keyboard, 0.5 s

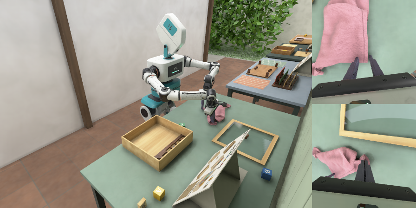R 402 764 1119, 23 94 26, -61 35 -71, 3. L 400 784 1342, 0 100 0, -99 0 -12, 40. Base. Camera 801, -1 48 88, 100 3 0

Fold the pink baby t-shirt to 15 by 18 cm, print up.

R> x1 L> f2 x8
